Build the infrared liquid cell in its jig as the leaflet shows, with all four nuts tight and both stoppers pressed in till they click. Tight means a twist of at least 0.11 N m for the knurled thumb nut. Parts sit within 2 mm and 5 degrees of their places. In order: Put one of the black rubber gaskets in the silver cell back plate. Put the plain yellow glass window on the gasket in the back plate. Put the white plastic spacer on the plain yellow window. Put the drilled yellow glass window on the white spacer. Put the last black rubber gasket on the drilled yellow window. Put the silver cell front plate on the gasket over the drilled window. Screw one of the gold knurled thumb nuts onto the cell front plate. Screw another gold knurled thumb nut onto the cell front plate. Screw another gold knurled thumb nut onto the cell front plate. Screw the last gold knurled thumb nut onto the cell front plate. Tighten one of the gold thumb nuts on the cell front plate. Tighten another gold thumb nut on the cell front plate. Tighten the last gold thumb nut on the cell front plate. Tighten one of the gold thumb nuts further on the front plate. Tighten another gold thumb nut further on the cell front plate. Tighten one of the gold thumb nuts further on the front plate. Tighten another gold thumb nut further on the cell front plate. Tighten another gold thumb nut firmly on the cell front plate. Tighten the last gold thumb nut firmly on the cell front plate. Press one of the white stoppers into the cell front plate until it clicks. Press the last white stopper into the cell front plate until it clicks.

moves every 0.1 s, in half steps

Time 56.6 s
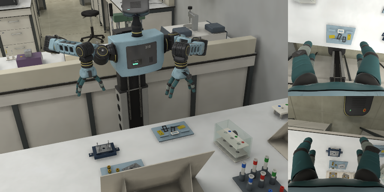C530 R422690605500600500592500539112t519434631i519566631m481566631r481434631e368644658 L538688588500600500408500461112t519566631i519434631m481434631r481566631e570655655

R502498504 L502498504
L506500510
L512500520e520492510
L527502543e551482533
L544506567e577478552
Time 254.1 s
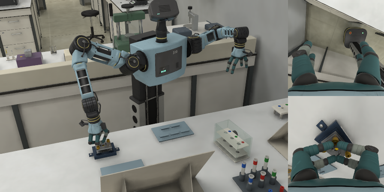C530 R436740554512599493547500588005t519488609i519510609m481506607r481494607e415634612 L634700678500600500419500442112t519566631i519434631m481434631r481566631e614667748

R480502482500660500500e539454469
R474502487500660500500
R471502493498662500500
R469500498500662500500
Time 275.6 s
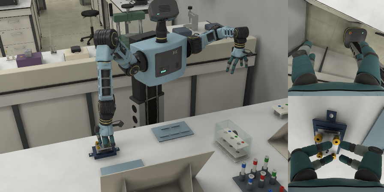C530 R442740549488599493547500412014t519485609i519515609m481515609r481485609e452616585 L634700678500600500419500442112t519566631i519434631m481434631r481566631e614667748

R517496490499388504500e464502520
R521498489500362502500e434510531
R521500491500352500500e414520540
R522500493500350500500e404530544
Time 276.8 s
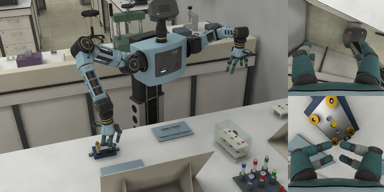C530 R452739550513599496526501597014t519485609i519515609m481515609r481485609e420632601 L634700678500600500419500442112t519566631i519434631m481434631r481566631e614667748

R502500525500348500500
R498500526502348500500
R490500524502346500500
R486500521502346500500
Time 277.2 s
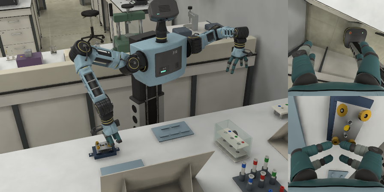C530 R452739554511599507445500584014t519485609i519515609m481515609r481485609e417637602 L634700678500600500419500442112t519566631i519434631m481434631r481566631e614667748

R481500518502346500500
R480500515500348500500
R477498511502348500500
R476498506502348500500e494514499
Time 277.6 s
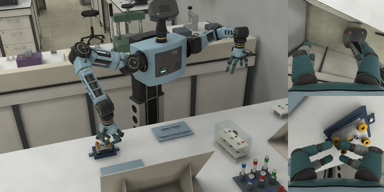C530 R448739557501599513401499516014t519485609i519515609m481515609r481485609e416639602 L634700678500600500419500442112t519566631i519434631m481434631r481566631e614667748

R475498500502348500500
R475500494502348500500
R478500490502348500500
R481500487502348500500
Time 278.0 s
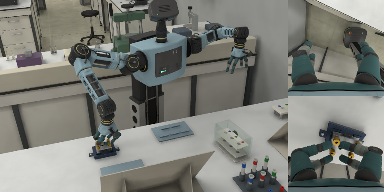C530 R444739555490599511422499437014t519485609i519515609m481515609r481485609e415641602 L634700678500600500419500442112t519566631i519434631m481434631r481566631e614667748

R484498482502348500500t500505500i500495500m500495501r500505501
R487498478500348500500
R492498482500370500500t500505500i500495500m500495500r500505500
R495500488500408500500t500505500i500495500m500495500r500505500
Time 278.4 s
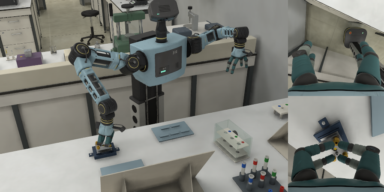C530 R442739552486599501489499401005t519490609i519512610m481510609r481490609e415640602 L634700678500600500419500442112t519566631i519434631m481434631r481566631e614667748

R498500493500448500500t500505500i500499500m500495500r500505500
R499500498500474500500t500500499m500495500r500505500
R499502504500512500500t500502498i500496498m500499499r500501499e498508500
R501502511500566500500t500503496i500493495m500497496r500503496
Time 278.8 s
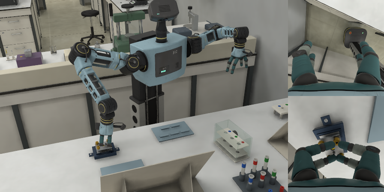C530 R442739551486599499500500400005t519491610i519512610m481507610r481493609e415640603 L634700678500600500419500442112t519566631i519434631m481434631r481566631e614667748

R503502519500612500500t500506496i500490493m500494494r500506494
R509500523500642500500
R513500524500654500500t500506496
R515500520500656500500
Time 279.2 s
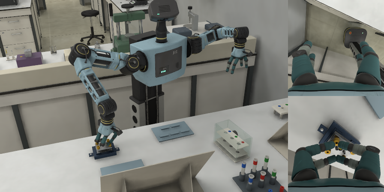C530 R444739555489599509433499426005t519491609i519512610m481506607r481494607e415640602 L634700678500600500419500442112t519566631i519434631m481434631r481566631e614667748

R520500518500656500500e498502500
R521500514500658500500e497502503
R523500508500658500500
R524500504500658500500
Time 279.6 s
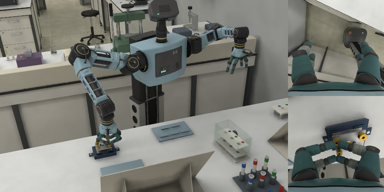C530 R448739556500599514400499503005t519491609i519512610m481506607r481494607e415641602 L634700678500600500419500442112t519566631i519434631m481434631r481566631e614667748

R523500498498658500500
R522500493498658500500
R519500490498658500500
R516500485499658498500
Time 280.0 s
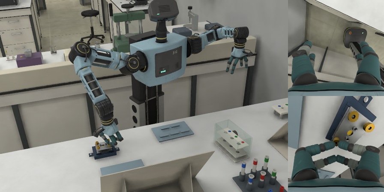C530 R451739554510599508437500578005t519491610i519511610m481506607r481494607e416638602 L634700678500600500419500442112t519566631i519434631m481434631r481566631e614667748

R510500484499658498500
R507500481499658498500e515474498
R501500482500658500500e520470495
R497500481498658500500
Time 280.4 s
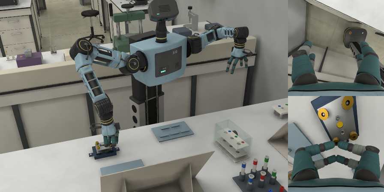C530 R452739550513599497518500598005t519490610i519511610m481506607r481494607e418634602 L634700678500600500419500442112t519566631i519434631m481434631r481566631e614667748

R490500481498658500500
R485500484498658500500
R483500487499658498500
R479500493498658500500
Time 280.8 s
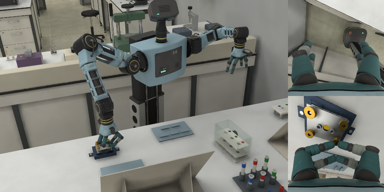C530 R450739547506599488587501550005t519490610i519511610m481506607r481494607e425627599 L634700678500600500419500442112t519566631i519434631m481434631r481566631e614667748

R476500496498656500500
R477500502498656500500e584454455
R475500508498656500500
R476500513498658500500
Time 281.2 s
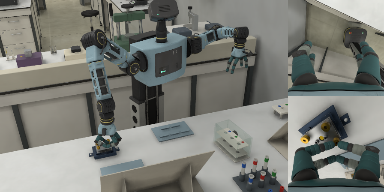C530 R446739546495599487594500467005t519490610i519511610m481506607r481494607e437620592 L634700678500600500419500442112t519566631i519434631m481434631r481566631e614667748

R480500514498636501500t500504498i500495497m500497498r500503498
R487500511498594501500t500499500i500499500m500499500r500501500
R494500507498552501500t500497500i500502500m500502500r500498500
Rt500495500i500505500m500504500r500496500
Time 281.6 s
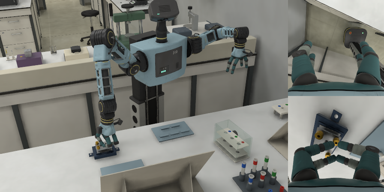C530 R444739548489599490566500425007t519489610i519512610m481507608r481493608e448617588 L634700678500600500419500442112t519566631i519434631m481434631r481566631e614667748

R497500503500508500500t500495500i500507500m500507500r500493500
Ri500503500r500493501
Rm500505501
hold
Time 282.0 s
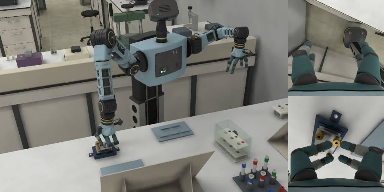C530 R443739548488599491564500424015t519485610i519516610m481513608r481486609e448617587 L634700678500600500419500442112t519566631i519434631m481434631r481566631e614667748

hold
R505500495500454498500
R511500490500408498500t500500499e435518527
R515502489500370498500
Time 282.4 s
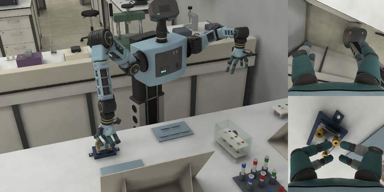C530 R445739547492599489583500444015t519485609i519516610m481514609r481486609e445617589 L634700678500600500419500442112t519566631i519434631m481434631r481566631e614667748

R518500492500356498500
R522500495500352500500
R525500500500350500500
R525500506498348500500
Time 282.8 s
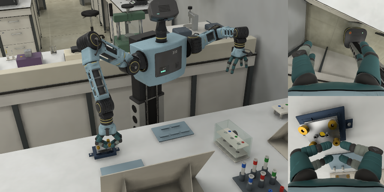C530 R448739546503599487598500521015t519485609i519516610m481514609r481486609e430623596 L634700678500600500419500442112t519566631i519434631m481434631r481566631e614667748

R524500510498348500500
R521500516498348500500
R516500518500348500500
R513500522500348500500
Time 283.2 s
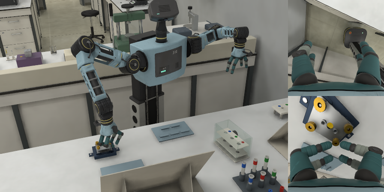C530 R452740549512599493550500586015t519485609i519516610m481514609r481486609e421631601 L634700678500600500419500442112t519566631i519434631m481434631r481566631e614667748

R508500525500348500500
R504500526500348500500
R498500526500348498500
R492500525500348498500e483532504
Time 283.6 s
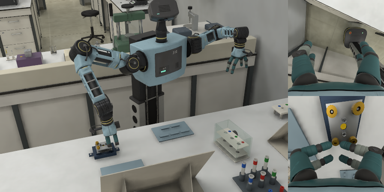C530 R452740553513599504470500595015t519485609i519516610m481514609r481486609e417636602 L634700678500600500419500442112t519566631i519434631m481434631r481566631e614667748

R488498524500348498500e484528504
R482498520500348500500m500501500
R480500515500348500500
R477500511500350500500
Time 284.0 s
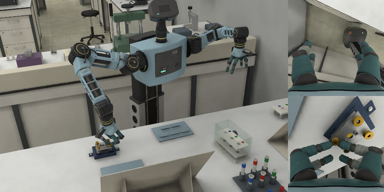C530 R449740556506599513409500542015t519485609i519516610m481515609r481486609e415640603 L634700678500600500419500442112t519566631i519434631m481434631r481566631e614667748

R476500506500350500500
R475498502500350500500
R476500498500348500500
R477500492500348500500
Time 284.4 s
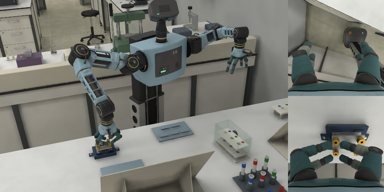C530 R445740556495599513408500462015t519485609i519516610m481515609r481486609e415641602 L634700678500600500419500442112t519566631i519434631m481434631r481566631e614667748

R479500486500348500500
R484500483500348500500e497504503
R486498480500350500500t500505500i500494499m500495500r500505500
R491498479500350500500
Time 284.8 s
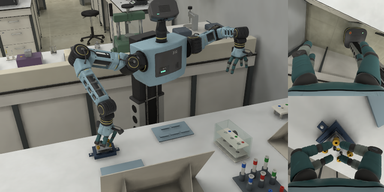C530 R442740553487599505466500406010t519487609i519513609m481514609r481487609e415642602 L634700678500600500419500442112t519566631i519434631m481434631r481566631e614667748

R495498478500356500500
R498500483500390500500t500505500i500495500m500495500r500505500
R501500490500430500500t500505500i500500501m500495500r500505500
R501500496500464500500t500499500m500495500r500505500
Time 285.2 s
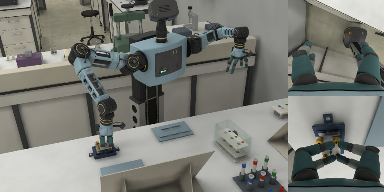C530 R442739550487599497523500403005t519491610i519512610m481508609r481493609e415641603 L634700678500600500419500442112t519566631i519434631m481434631r481566631e614667748

R500502500500490500500t500501499i500499499m500497500r500502500
R499502506500538500500t500502498i500495497m500498498r500502498
R498502516500590500500t500505497i500493495m500496495r500504495
R500500523500630502500t500506496i500491494m500494494r500507494e500508494
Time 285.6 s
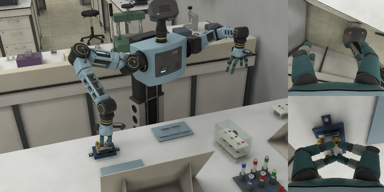C530 R442740551487599500501500400005t519490609i519511609m481506608r481494608e415641603 L634700678500600500419500442112t519566631i519434631m481434631r481566631e614667748

R506500524500648502500r500506495e497510495
R511500523500656500500
R515500522500656500500
R518500517500658500500
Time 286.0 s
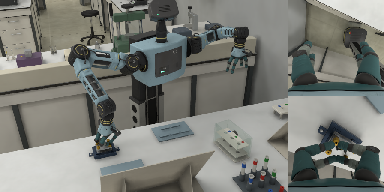C530 R444740555491599510426500433005t519490609i519511609m481506607r481495607e415642602 L634700678500600500419500442112t519566631i519434631m481434631r481566631e614667748

R521500514502658500500
R523500508502658500500
R524500504502658500500
R523500498500656500500
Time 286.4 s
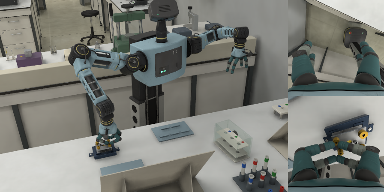C530 R448740556502599514401500513005t519490609i519511609m481506607r481495607e415641602 L634700678500600500419500442112t519566631i519434631m481434631r481566631e614667748

R522500493500658500500e500492506
R519500488500658500500
R517500484500658500500
R511500480500658500500
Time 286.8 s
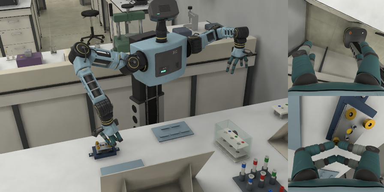C530 R452740554511599508445500584005t519490609i519511609m481506607r481495607e415639603 L634700678500600500419500442112t519566631i519434631m481434631r481566631e614667748

R507500479500656500500
R502500478500658500500
R497500479500658500500
R491500479500658500500
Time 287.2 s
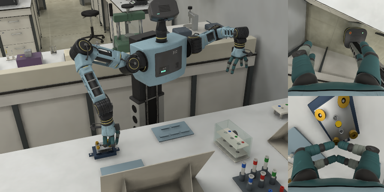C530 R452740549513599497528500596005t519490609i519511609m481506607r481495607e418635602 L634700678500600500419500442112t519566631i519434631m481434631r481566631e614667748

R486500480498658500500e533462486
R481500485498656500500e540458479
R478500488498656500500e550456473
R477500494500656500500
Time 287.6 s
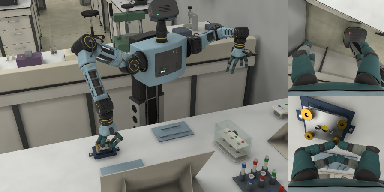C530 R449740546506599488591500542005t519490609i519511609m481506607r481495607e424628599 L634700678500600500419500442112t519566631i519434631m481434631r481566631e614667748

R475500500500658500500
R474500504500658500500
R475500508500650500500t500505496i500494496m500496497r500504497
R481500510500614502500t500502499i500498499m500499499r500501499
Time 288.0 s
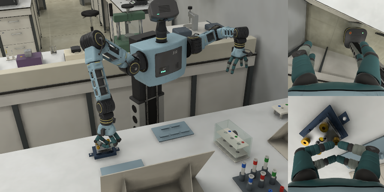C530 R445740546495599488591500460005t519490609i519511609m481506607r481495607e435621593 L634700678500600500419500442112t519566631i519434631m481434631r481566631e614667748

R488500507500574502500t500499500i500501500m500501500r500499500
R495500505t500496500i500503500m500503500r500497500
Rt500494500i500506500m500505500r500495500
Rt500496500i500504500m500506500r500493500
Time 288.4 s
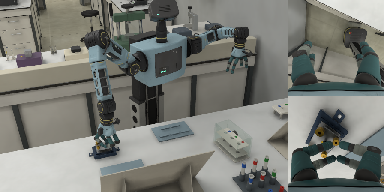C530 R444740547491599489580500440012t519486609i519514609m481510608r481491608e441619590 L634700678500600500419500442112t519566631i519434631m481434631r481566631e614667748

Ri500502500m500505501r500494501
Rm500504501
Rr500497501
R500500502498492500500
R506500500498456500500e469510515
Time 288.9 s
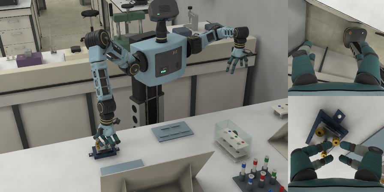C530 R444740547491599489580500440014t519485609i519515609m481514608r481486609e441619590 L634700678500600500419500442112t519566631i519434631m481434631r481566631e614667748

R511500497498412500500
R517500496500378500500
R521500499500360500500
R522500502500354500500
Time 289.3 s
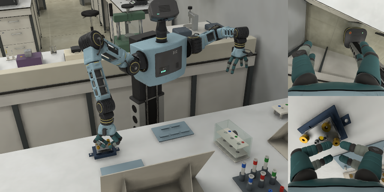C530 R447740546499599486600500491014t519485609i519515609m481515608r481485609e432623595 L634700678500600500419500442112t519566631i519434631m481434631r481566631e614667748

R523500506500352500500
R522500512500352500500
R521500516498350500500
R518500519498350500500
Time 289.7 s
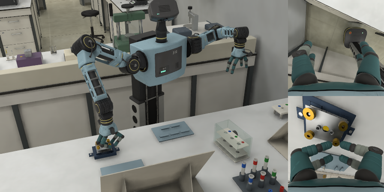C530 R450740548509599490575500566014t519485609i519515609m481515608r481485609e422630600 L634700678500600500419500442112t519566631i519434631m481434631r481566631e614667748

R513500522498352500500
R508500525500352500500
R504500526500352500500
R498500524500350500500
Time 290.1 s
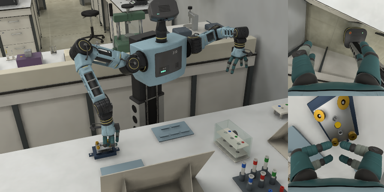C530 R452740551514599499504500600014t519485609i519515609m481515608r481485609e417636603 L634700678500600500419500442112t519566631i519434631m481434631r481566631e614667748

R494500523500352500500e483530504
R488500522500352500500
R484498521500352500500
R481498518500352500500
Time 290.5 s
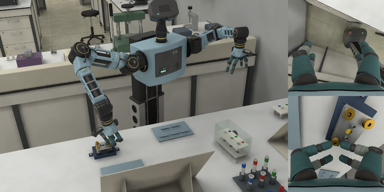C530 R451740555510599509430500571014t519485609i519515609m481515608r481485609e415640603 L634700678500600500419500442112t519566631i519434631m481434631r481566631e614667748

R478498513500352500500t500505500i500495500m500496501r500505501
R475500508500352500500
R476500504500358500500t500505500i500495500m500495500r500505500
R481500501500392500500t500505500i500495500m500495500r500505500
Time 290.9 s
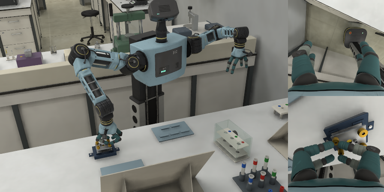C530 R447740556500599514400500499006t519489609i519511609m481511609r481489610e415641603 L634700678500600500419500442112t519566631i519434631m481434631r481566631e614667748

R487500501500430500500t500500499i500495500m500495500r500505500
R492502500500464500500i500500499m500495500r500505500
R498502501500488500500t500502498i500498498m500499499r500501499
R508502502500536500500t500505498i500496497m500497497r500503497
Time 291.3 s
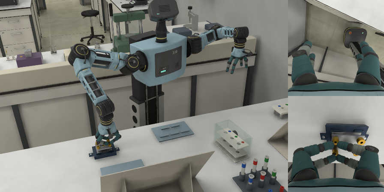C530 R445740556496599513405500469005t519489609i519510609m481507609r481493610e415641602 L634700678500600500419500442112t519566631i519434631m481434631r481566631e614667748

R514500501500584500500t500507497i500493496m500495495r500505495e497502503
R520500501500620500500t500507496i500491494m500494494r500507494
R521502497500638500500m500495496r500506495
R520502493500644500500
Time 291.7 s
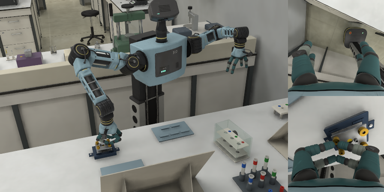C530 R448740556503599513402500520005t519490609i519511610m481506607r481494607e415641603 L634700678500600500419500442112t519566631i519434631m481434631r481566631e614667748

R519502488500644498500
R514502485500646498500
R511502482500646498500
R507502481500646498500
